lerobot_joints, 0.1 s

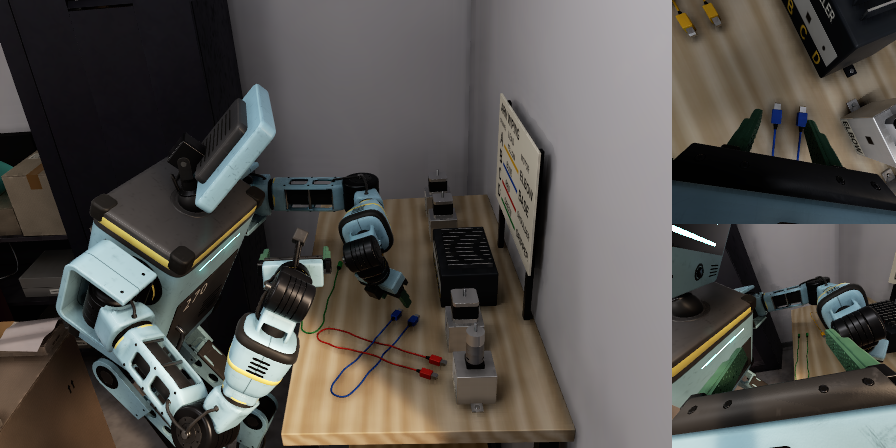R joints 88 22 -20 104 -55 88 -29, 415 -68 313, -42 89 -19, 91 41 -5, 110. L joints 119 22 -89 95 -109 115 142, 540 160 72, 16 48 -86, 95 -30 2, 60. Torso joints 370. Base. Camera 950 -966 938, -39 79 -48, 91 40 -8
{"right_j1.pos": 87.6, "right_j2.pos": 21.6, "right_j3.pos": -19.8, "right_j4.pos": 103.9, "right_j5.pos": -55.2, "right_j6.pos": 88.4, "right_j7.pos": -29.3, "right_grip.pos": 100, "left_j1.pos": 119.0, "left_j2.pos": 21.8, "left_j3.pos": -88.8, "left_j4.pos": 95.5, "left_j5.pos": -109.4, "left_j6.pos": 115.4, "left_j7.pos": 142.2, "left_grip.pos": 54, "t1.pos": 369.5, "forward.pos": 0.0, "left.pos": 0.0, "turn_left.pos": 0.0}

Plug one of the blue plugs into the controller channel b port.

{"right_j1.pos": 88.1, "right_j2.pos": 21.6, "right_j3.pos": -19.8, "right_j4.pos": 103.9, "right_j5.pos": -55.1, "right_j6.pos": 88.3, "right_j7.pos": -29.0, "right_grip.pos": 100, "left_j1.pos": 122.2, "left_j2.pos": 20.5, "left_j3.pos": -92.9, "left_j4.pos": 94.0, "left_j5.pos": -105.8, "left_j6.pos": 115.3, "left_j7.pos": 145.5, "left_grip.pos": 54, "t1.pos": 366.4, "forward.pos": 0.0, "left.pos": 0.0, "turn_left.pos": 0.0}
